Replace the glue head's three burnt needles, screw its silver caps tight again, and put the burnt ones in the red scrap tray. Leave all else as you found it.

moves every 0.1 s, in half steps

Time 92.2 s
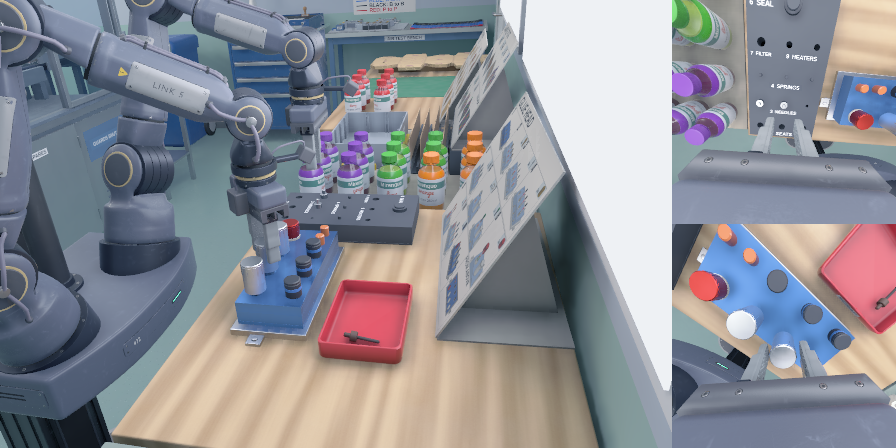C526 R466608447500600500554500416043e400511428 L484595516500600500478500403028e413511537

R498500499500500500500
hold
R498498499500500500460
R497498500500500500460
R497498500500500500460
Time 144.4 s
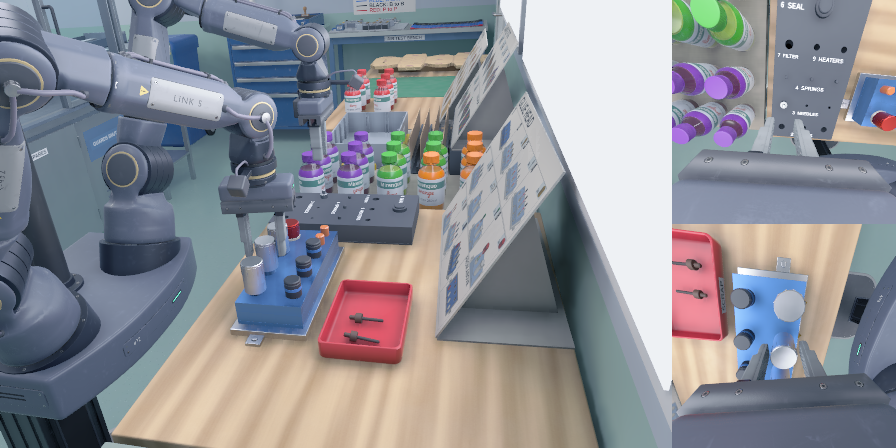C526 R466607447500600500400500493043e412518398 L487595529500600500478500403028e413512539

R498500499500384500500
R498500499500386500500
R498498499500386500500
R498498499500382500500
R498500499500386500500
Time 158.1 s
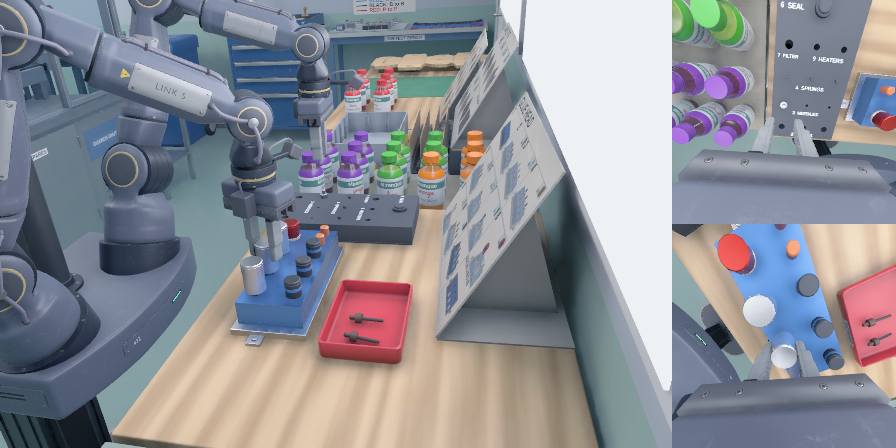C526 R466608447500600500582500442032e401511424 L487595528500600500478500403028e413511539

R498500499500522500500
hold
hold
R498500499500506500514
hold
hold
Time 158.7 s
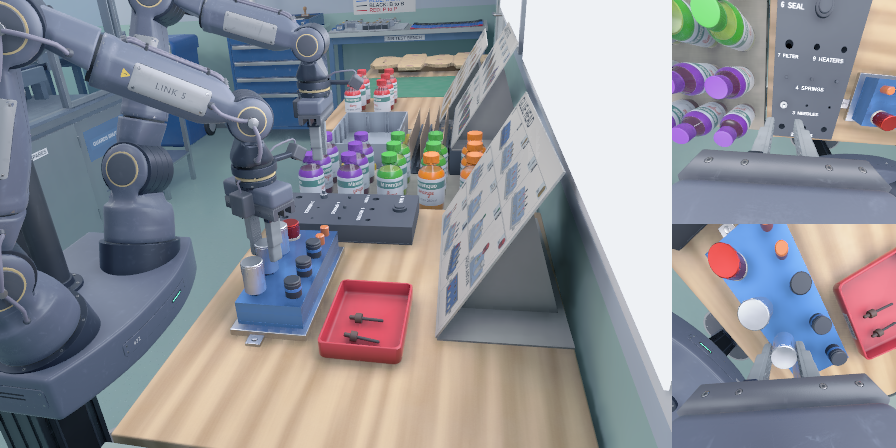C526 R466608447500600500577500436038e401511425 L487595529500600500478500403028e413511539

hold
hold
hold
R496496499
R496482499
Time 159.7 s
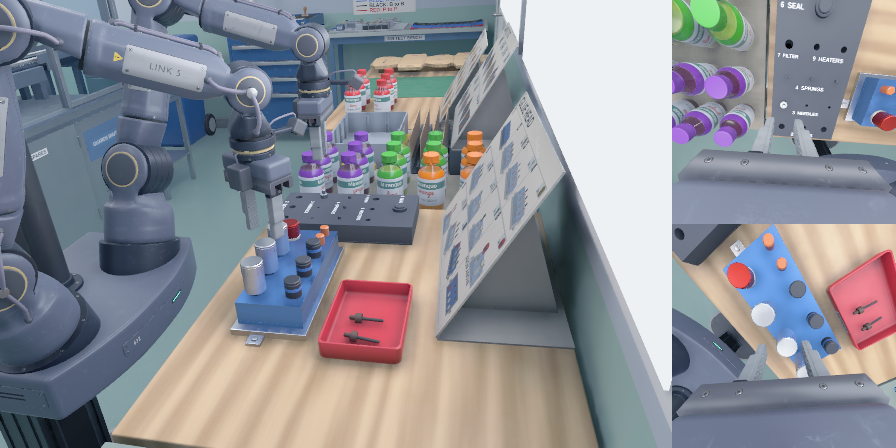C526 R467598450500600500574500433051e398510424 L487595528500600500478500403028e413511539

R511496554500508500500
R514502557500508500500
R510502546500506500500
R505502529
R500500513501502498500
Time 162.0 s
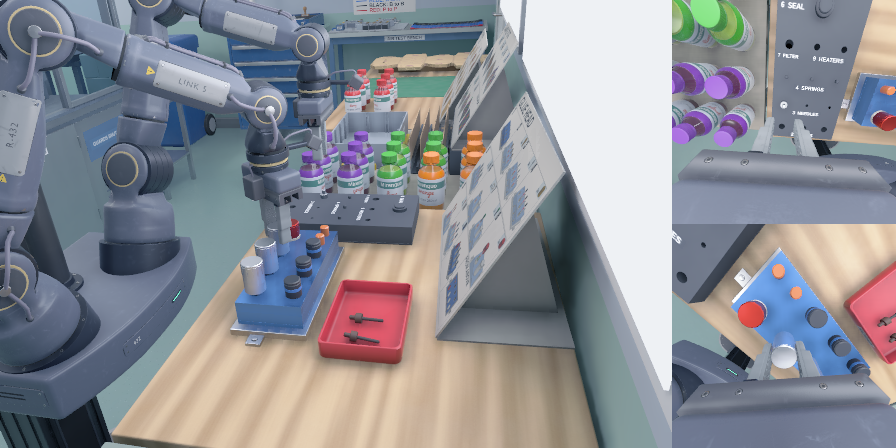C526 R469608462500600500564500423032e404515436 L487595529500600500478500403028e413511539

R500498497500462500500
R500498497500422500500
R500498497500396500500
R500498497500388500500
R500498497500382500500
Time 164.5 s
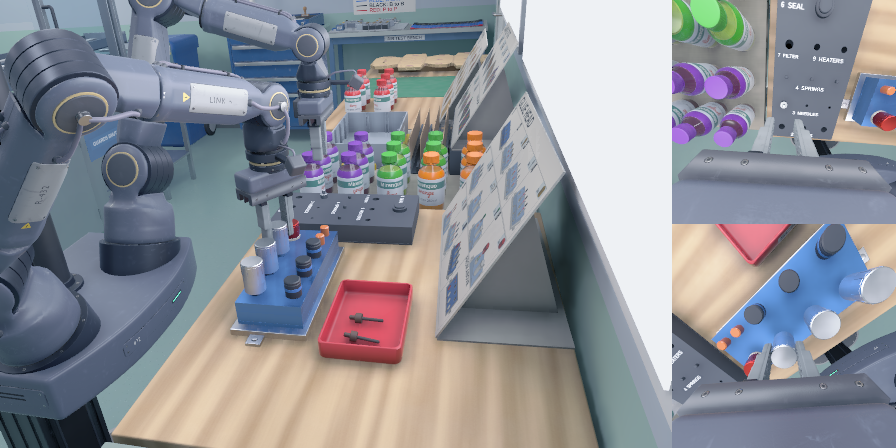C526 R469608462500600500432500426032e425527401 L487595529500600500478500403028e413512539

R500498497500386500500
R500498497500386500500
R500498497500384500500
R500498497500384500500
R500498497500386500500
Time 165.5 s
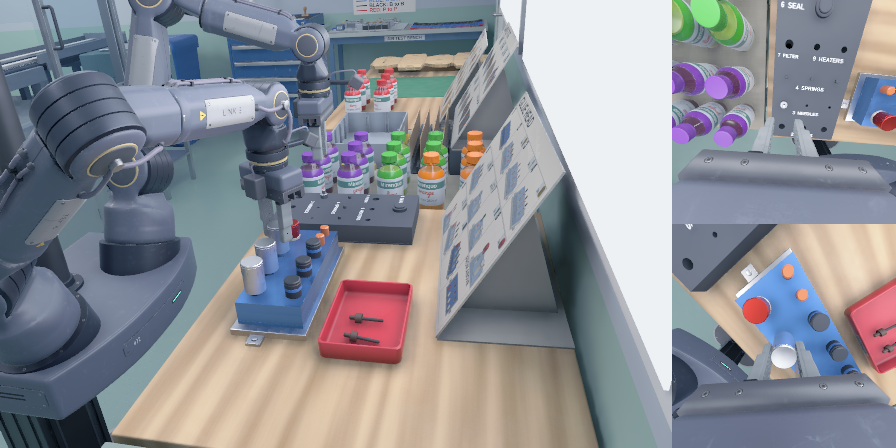C526 R469608462500600500573500432033e432536394 L487595529500600500478500403028e413512539

hold
hold
R497500500500508500500
R498500499500540500500e498496503
R498498499500576500500
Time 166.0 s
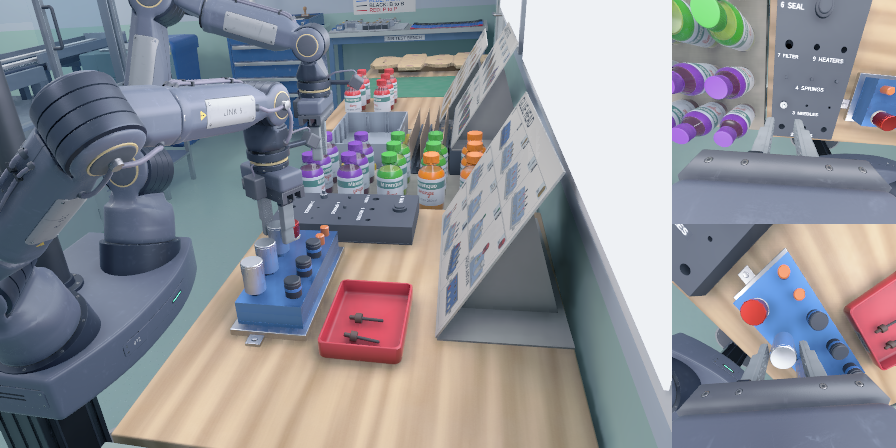C526 R470608462500600500565500424043e432536394 L487595529500600500478500403028e413512539

R497498498500600500500
R497498500498610499500
R497498500498614499500
R498498499500614500500
R497498498500616500500
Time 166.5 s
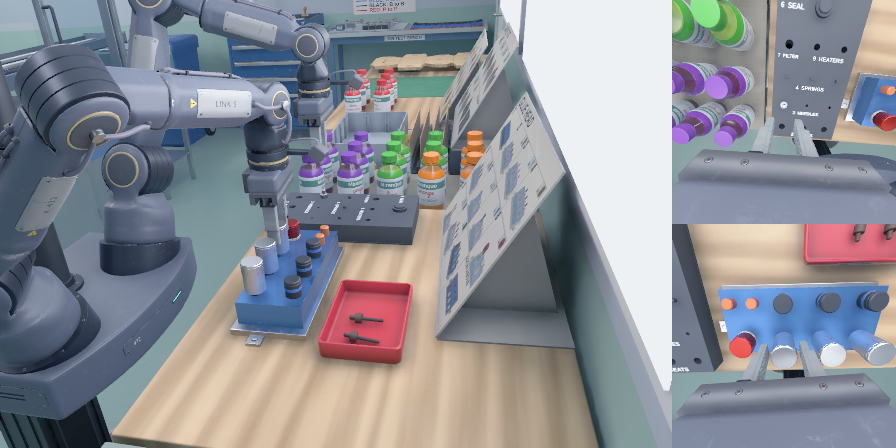C526 R469608462500600500474500403043e427529399 L487595529500600500478500403028e413512539

R498498499500616500500
R497498500498616499500
R498498499498614499500e486484517
R497498498500616500500
R497500498501616498500
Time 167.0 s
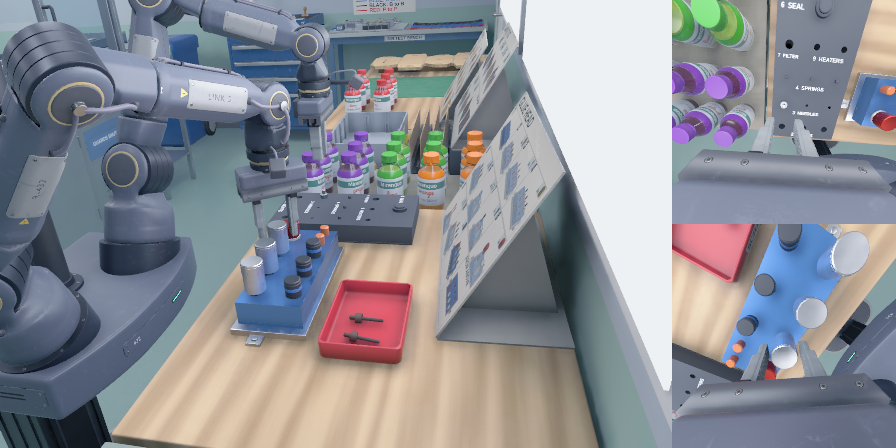C526 R469608462500600500404500473043e423524404 L487595529500600500478500403028e413511539

R497500500500618500500
R497498500500616500500
R498498499500614500500
R498498499500612500500
R498498499500614500500
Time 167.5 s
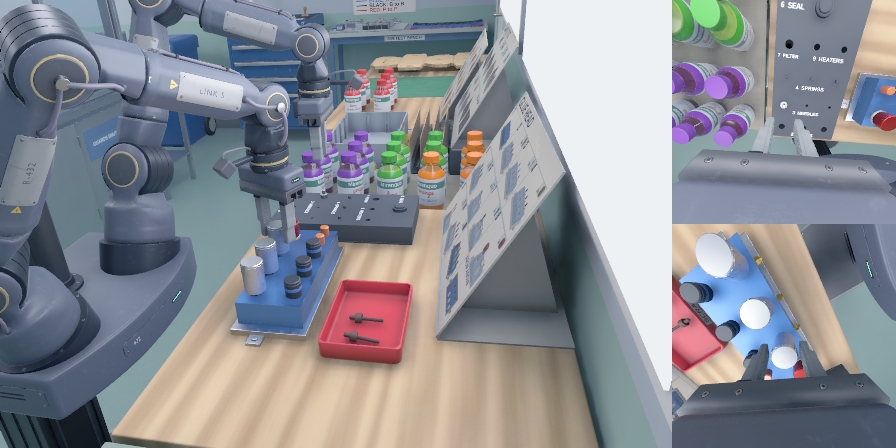C526 R469608462500600500428500570043e418520410 L487595529500600500478500403028e413511539

R498498499498618499500
R497498498498614499500
R498500499500614500500
R498500499500614500500
R498498499500616500500
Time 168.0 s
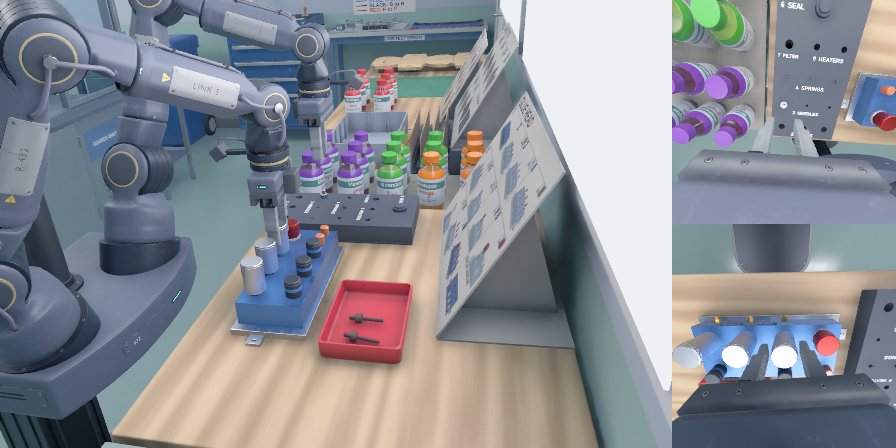C526 R469608462500600500525500597043e413517418 L487595529500600500478500403028e413511539

R497498498500614500500
R497498498501616498500
R497500500500616500500
R497498500500616500500
R498498499498616499500
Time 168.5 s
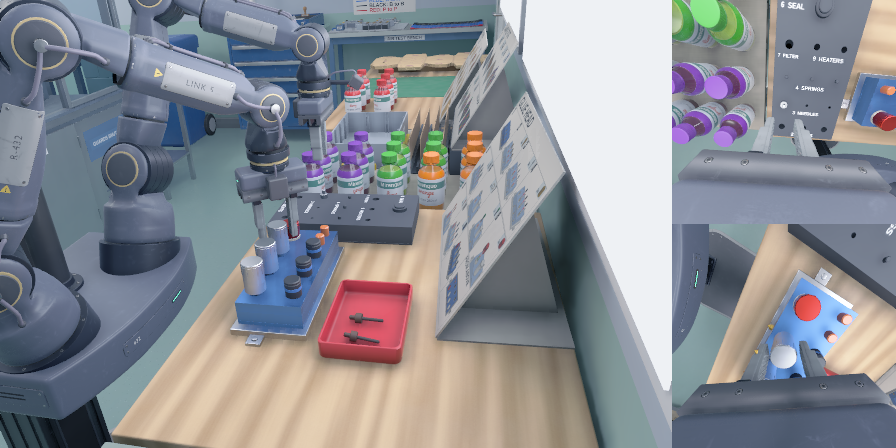C526 R469608462500600500596500527043e409515426 L487595529500600500478500403028e413511539

R497498498498614499500
R498500499500614500500
R498500499500612500500
R498498499500594500500
R497498498500568500500
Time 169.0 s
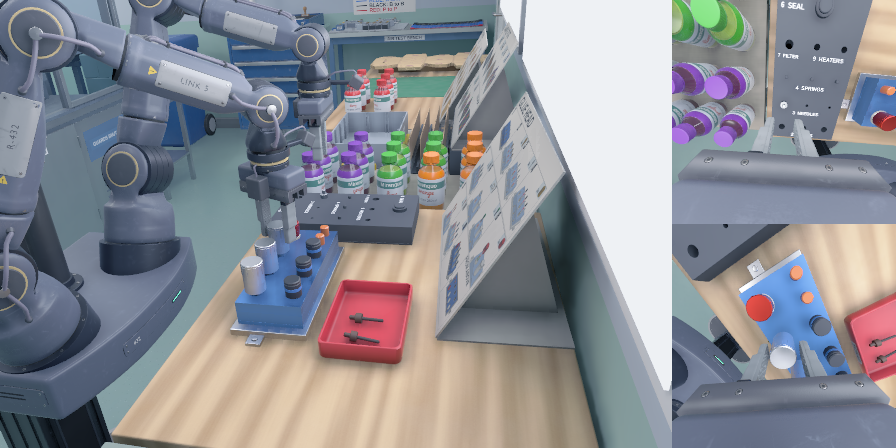C526 R469608462499600500576500435043e405515434 L487595529500600500478500403028e413511539

R497498498500538497500
R497500498498514499500
R498498499500502500500
hold
R498498499500498500460
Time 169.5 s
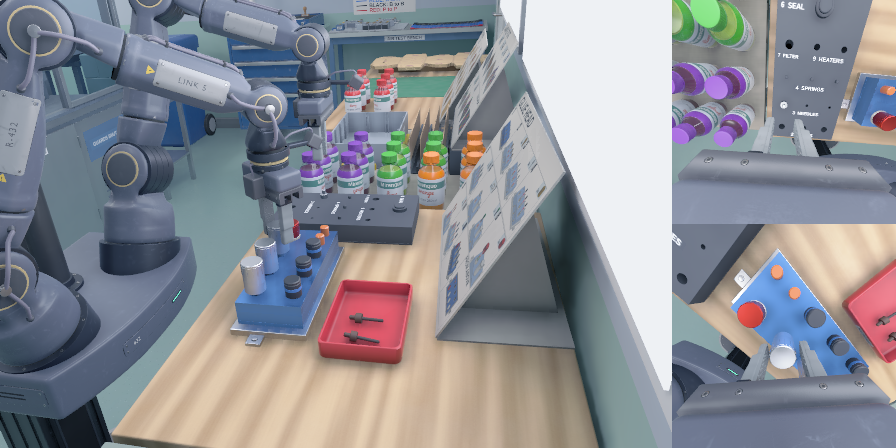C526 R470608462500600500564500423043e404515436 L487595529500600500478500403028e413511539

R496498499500500500460
R497500500500500500460
R498500499500500500465
R500500497500492500500
R500500497501460498500
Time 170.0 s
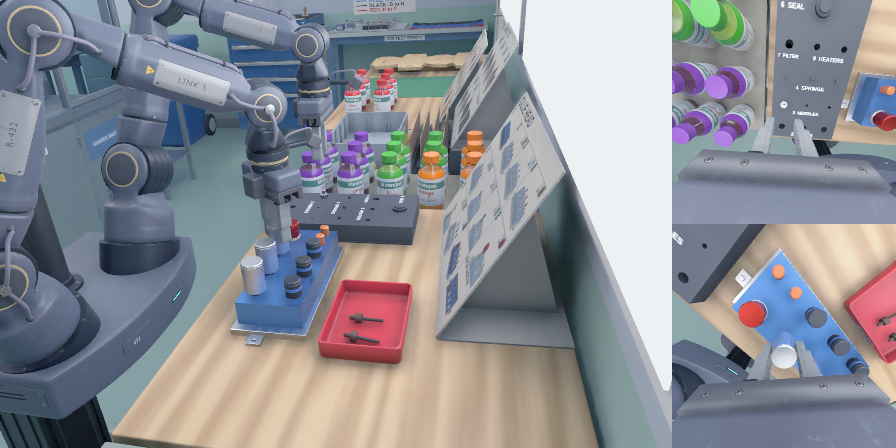C526 R469608462500600500565500424032e404515436 L487595529500600500478500403028e413511539

R500500497501424498500
R500500497500400500500
R500500497500390500500
R500500497500384500500
R500500497500384500500e521504458
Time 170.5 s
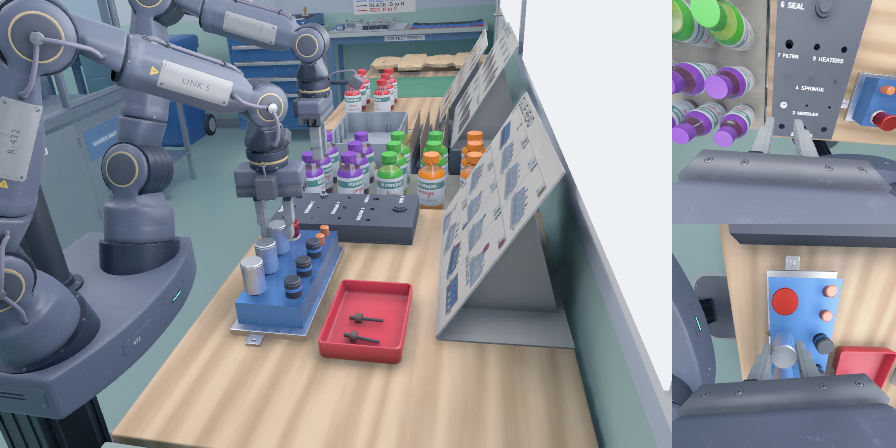C526 R469607462500600500600500499032e407515428 L487595529500600500478500403028e413511539

R500500497500382500500
R500500497502384501500
R500500497502384501500
R500500497502384501500
R500500497502384501500
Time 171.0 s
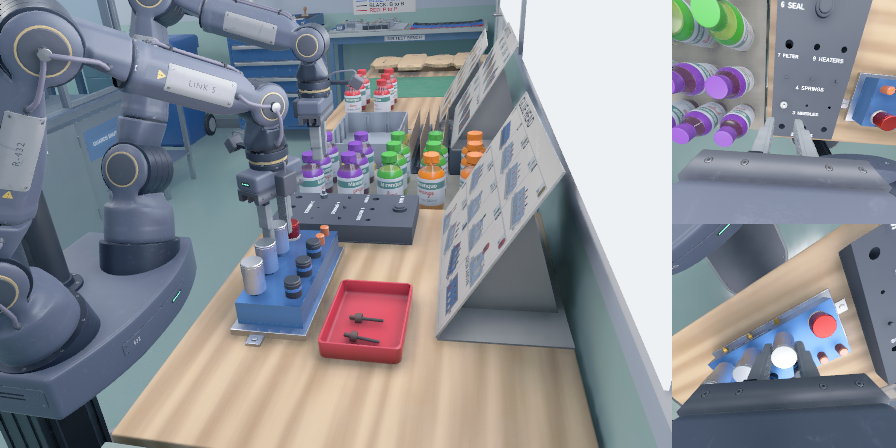C526 R469607462500600500551500586032e412516419 L487595529500600500478500403028e413512539

R500500497500382500500
R500500497500382500500
R500500497500384500500
R500500497500386500500
R500500497500384500500
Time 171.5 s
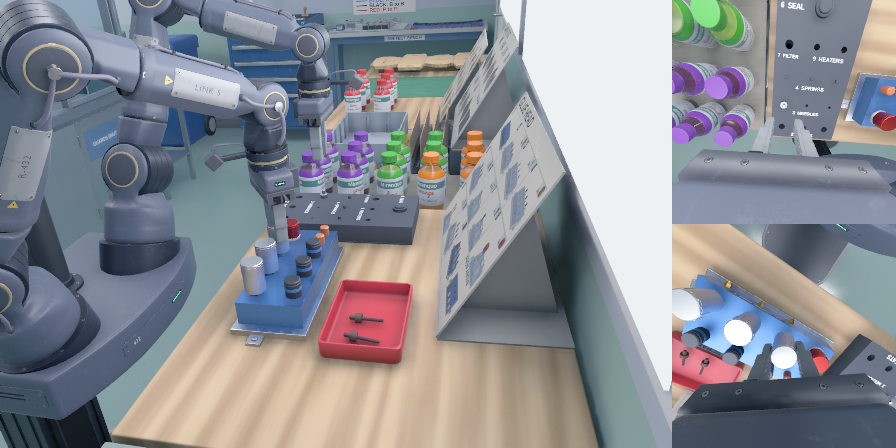C526 R469607462501600500452500588032e416518412 L487595529500600500478500403028e413512539

R500500497499382502500
R500500497499384502500
R500500497500386500500
R500500497500382500500
R500500497500382500500
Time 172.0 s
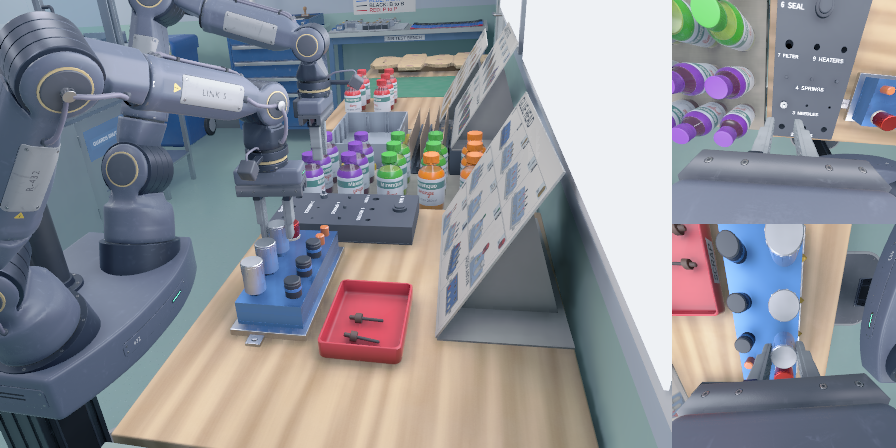C526 R469607462500600500400500503032e421522406 L487595529500600500478500403028e413512539

R498500499500382500500
R498500499500384500500
R498500499500384500500
R498500499500384500500
R498500499500386500500
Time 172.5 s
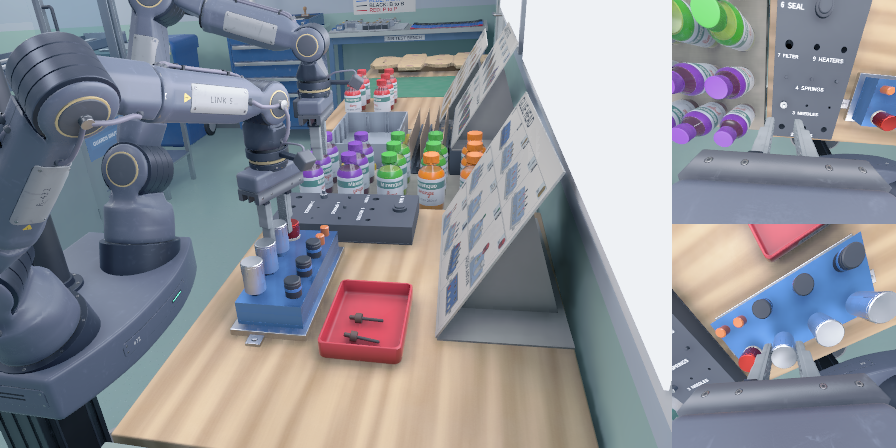C526 R469607462500600500449500414032e426527400 L487595529500600500478500403028e413512539

R498500499500386500500
R498500499500384500500e526530477
R498500499500384500500
R498500499500388500500
R498500499500408500500
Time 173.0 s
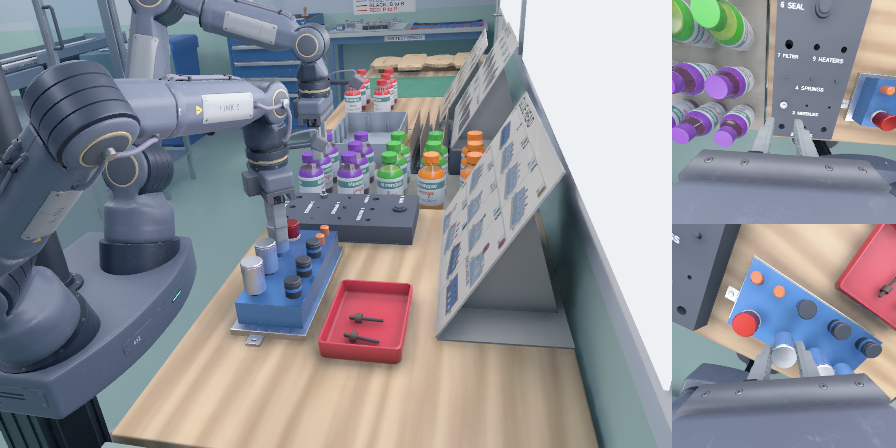C526 R469607462500600500547500412032e431534395 L487595529500600500478500403028e413511539

R500500497500430500511
R500500497500462500500
R500500497500488500500
hold
R496498499500506500500
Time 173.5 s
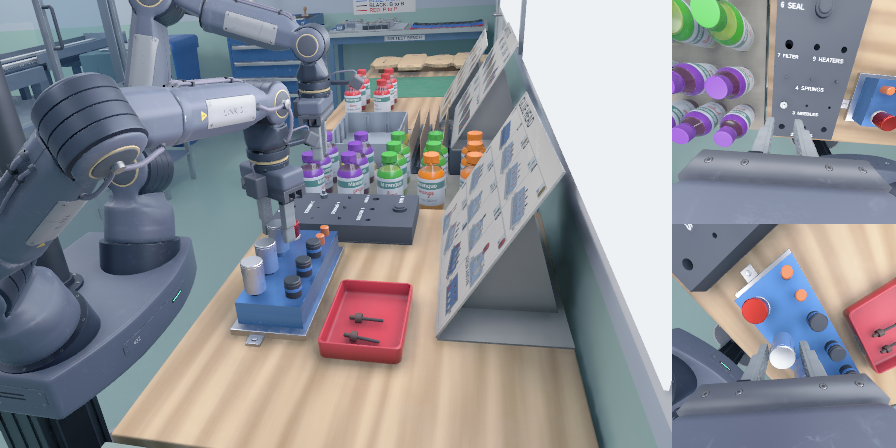C526 R470607462500600500573500432043e433536393 L487595529500600500478500403028e413511539

R496498499500538500500
R497498500500576500500
R497498500500602500500
R498498499498610499500
R498498499498614499500e484480518
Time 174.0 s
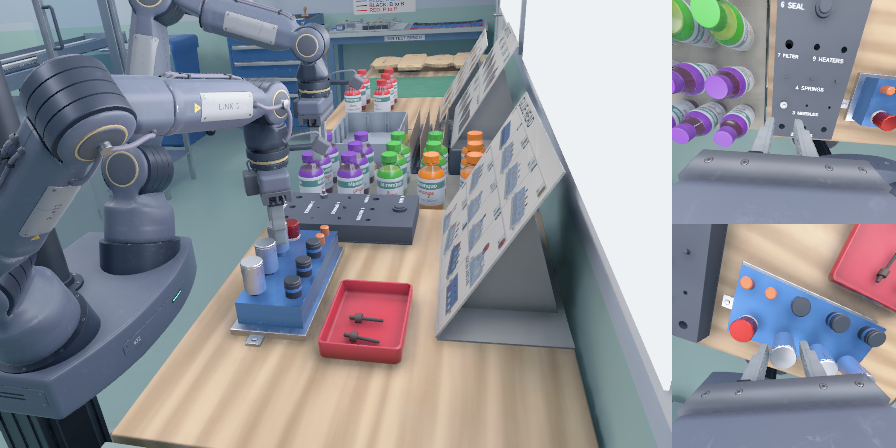C526 R469607462500600500515500401043e429531397 L487595529500600500478500403028e413511539

R497498500500614500500
R497500498500614500500
R498498499500616500500
R498498499498616499500
R498498499498616499500
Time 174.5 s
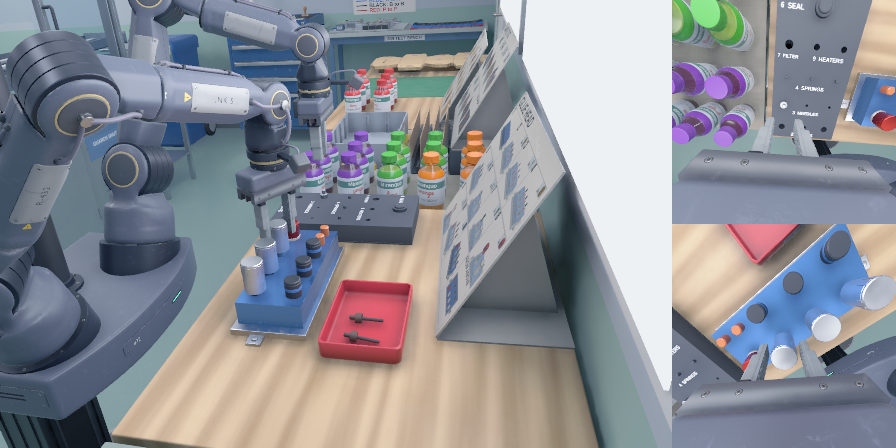C526 R470607462500600500422500438043e424526402 L487595529500600500478500403028e413512539

R496498499500614500500
R497498500501614498500
R498498499500616500500
R498500499500616500500
R498500499500614500500
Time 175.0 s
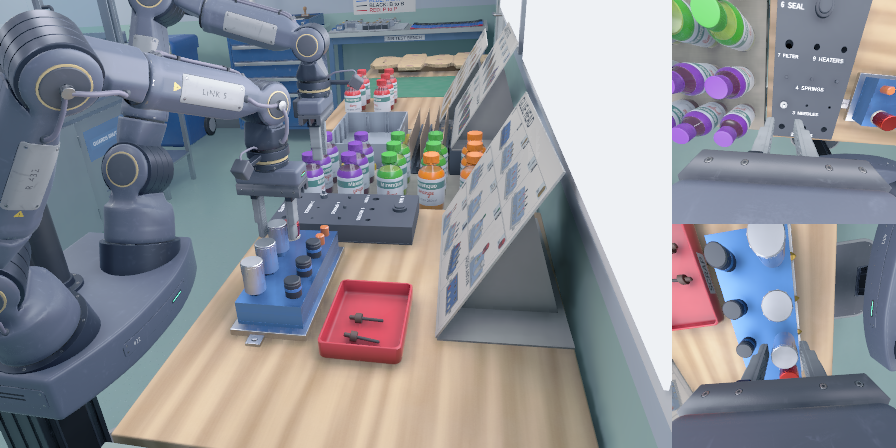C526 R470607462500600500407500536043e419521408 L487595529500600500478500403028e413512539

R496498499500614500500
R498498499500614500500
R498498499500614500500
R498498499500616500500
R496498499500616500500
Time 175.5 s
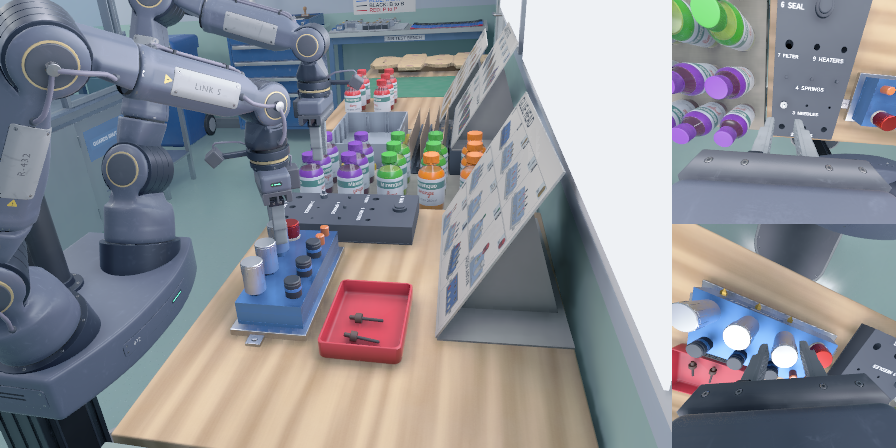C526 R470607462500600500484500599043e415517415 L487595529500600500478500403028e413512539

R497500498500614500500
R498498499498612499500
R498498499498614499500
R497498500500614500500e489494524
R497500498500616500500
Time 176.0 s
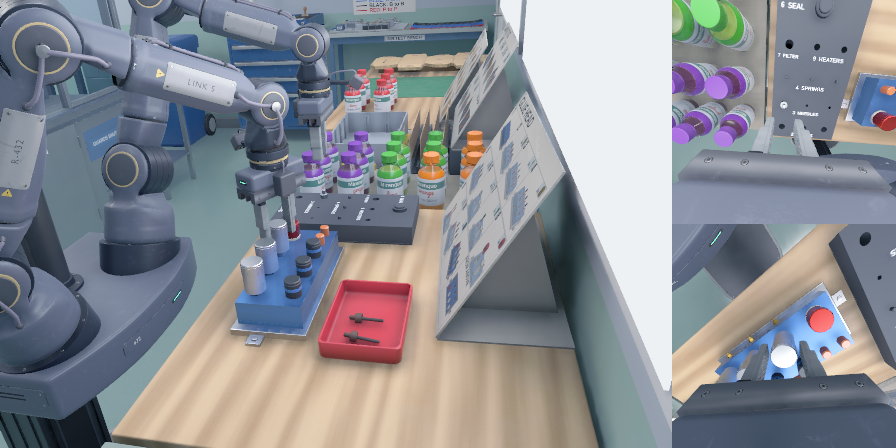C526 R469607462500600500577500564043e410515422 L487595529500600500478500403028e413511539

R498500499500616500500
R498500499500614500500
R498498499500616500500
R497498498498616499500
R496498499498612499500
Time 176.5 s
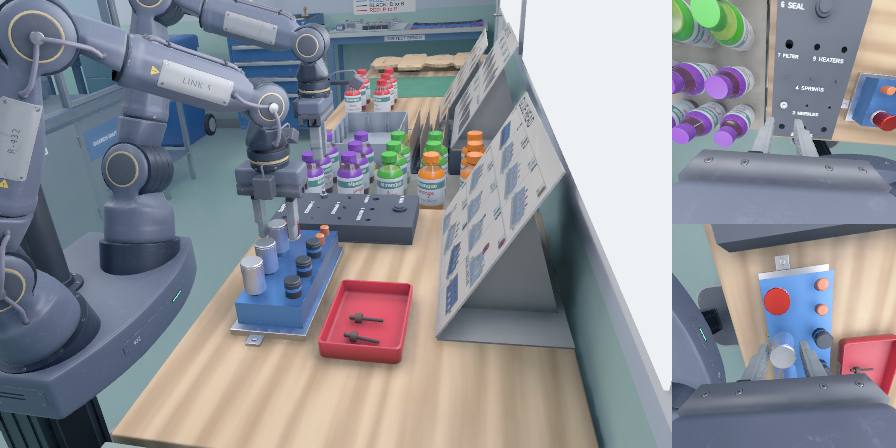C526 R469607462499600500594500465043e406514430 L487595529500600500478500403028e413511539

R497498500501592498500
R498498499501568498500
R498500499500538500500
R498500499
hold
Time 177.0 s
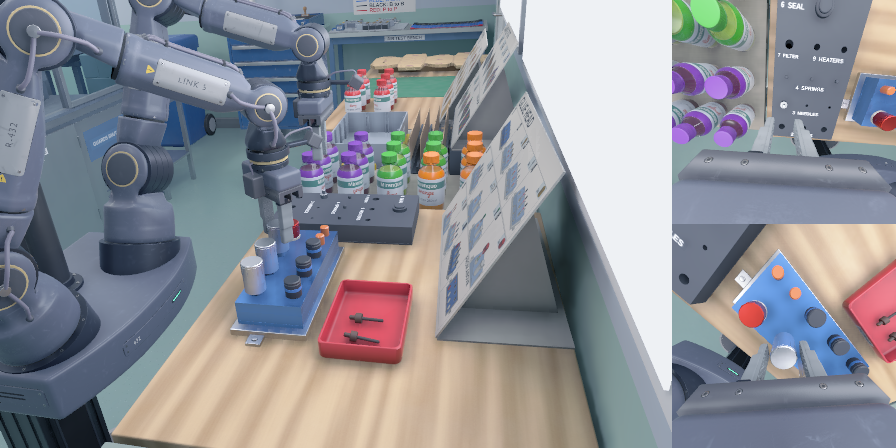C526 R469607462500600500564500423043e404514435 L487595529500600500478500403028e413511539

hold
R497498498500498500460
R497498498500500500460
R497498498500500500460
hold
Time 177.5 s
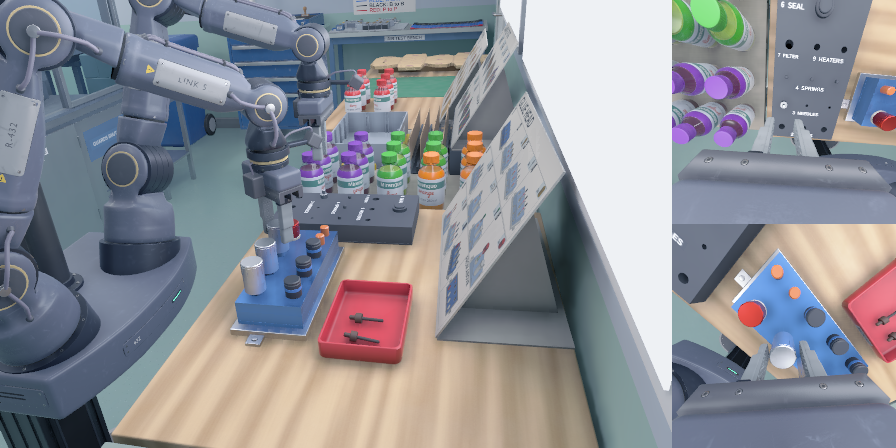C526 R469607462500600500564500423039e404514435 L487595529500600500478500403028e413511539

hold
R500498497498500499466
R500498497498494499500
R500498497501462498500
R500498497501426498500
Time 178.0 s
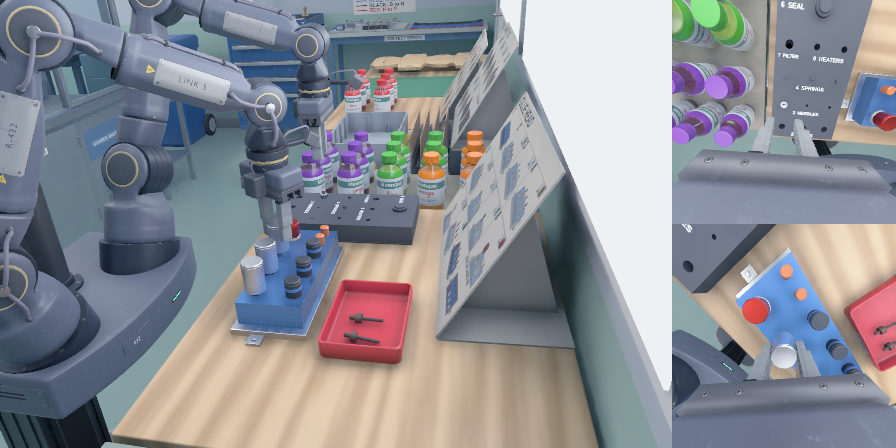C526 R469607462499600500576500436033e404514434 L487595529500600500478500403028e413511539

R500498497500398500500
R500498497501386498500
R500498497501384498500
R500498497500384500500
R498498499500384500500
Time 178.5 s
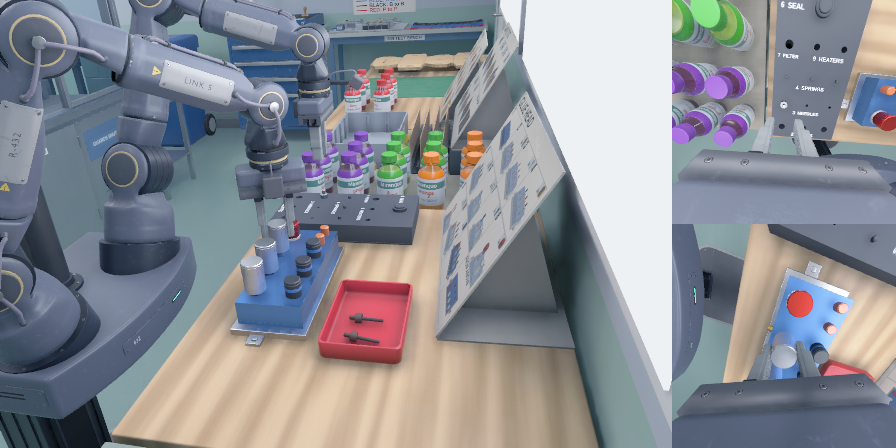C526 R469607462500600499595500531033e408515426 L487595529500600500478500403028e413511539

R498498499501382498500
R498498499502384501500
R498498499502382501500
R498498499502386501500
R498498499502386501500
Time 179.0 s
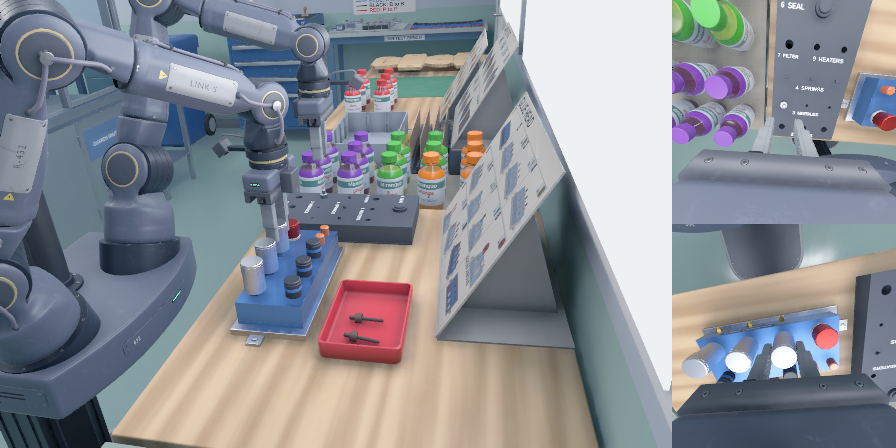C526 R469607462500600500521500598033e413516418 L487595529500600500478500403028e413511539

R498496499502386501500
R498496499502384501500
R498496499502386501500
R498496499500386503500
R500496497499384502500
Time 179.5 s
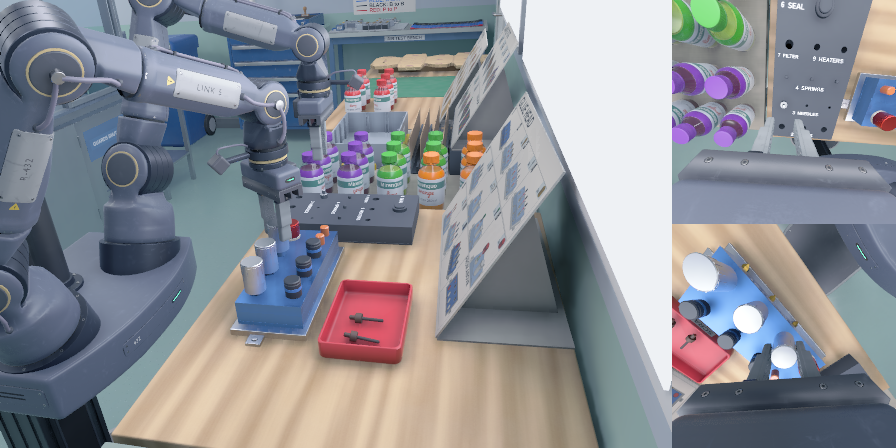C526 R469607462500600500426500568033e417519411 L487595529500600500478500403028e413511539

R500496497500384500500e522520469
R500496497500384500500
R500496497500386500500
R500496497500382500500
R500496497499384502500
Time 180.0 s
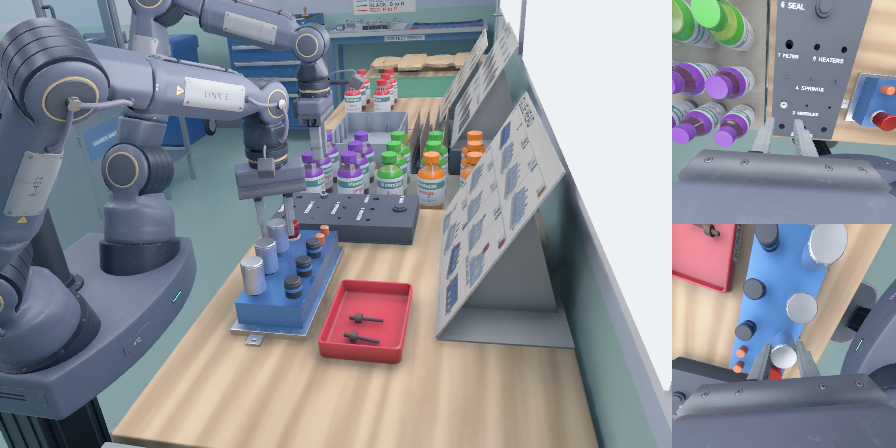C526 R469607462500600500404500471033e422523404 L487595529500600500478500403028e413512539

R500496497499384502500
R500496497500384500500
R500496497500386500500
R500496497500386500500
R500496497500386500500
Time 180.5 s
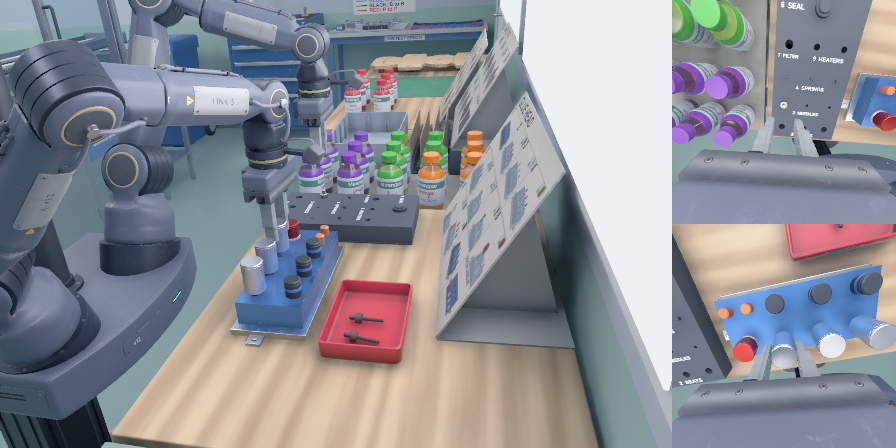C526 R469607462500600500478500403033e427529399 L487595529500600500478500403028e413512539

R500496497500384500500
R500494497500386500500
R500494497500388500500
R500494497500406500500e521526483
R498494499500432500500
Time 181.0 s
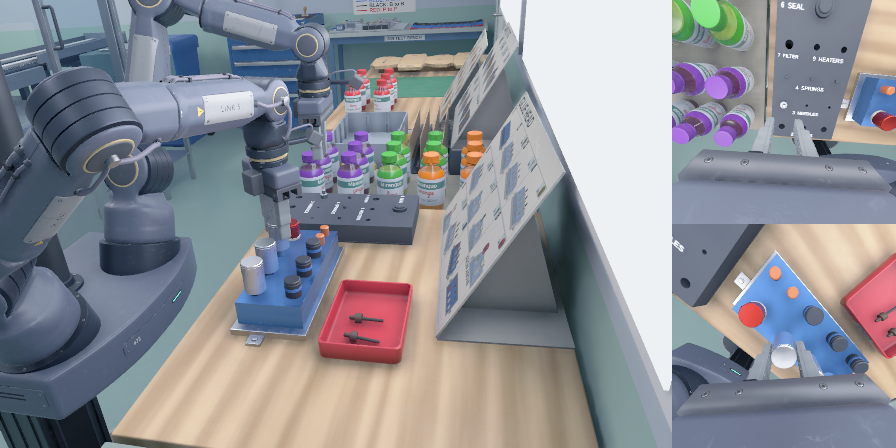C526 R470606461500600500565500424033e432535394 L487595529500600500478500403028e413512539

R498500499500464500500
R497500500500486500500
hold
hold
R498480499
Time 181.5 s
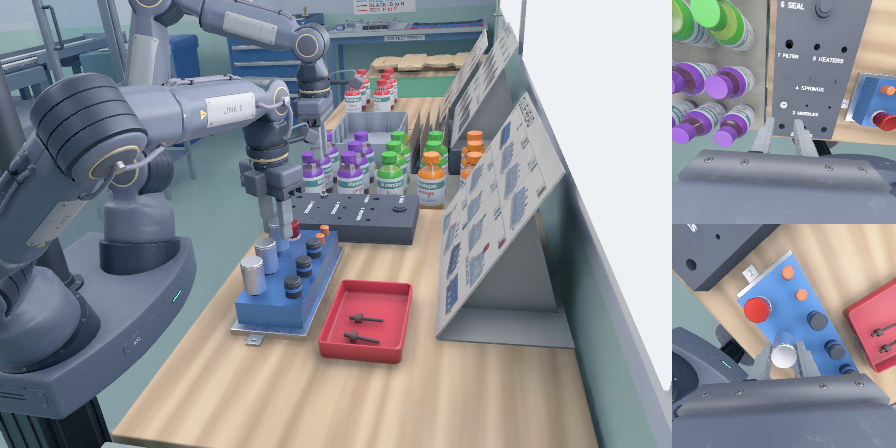C526 R469606462500600500573500432033e433536393 L487595529500600500478500403028e413511539

R498460499
R496442499
R495436496 L497498495
R488442486500506500500 L492498478
R482456471500512500500 L486498456
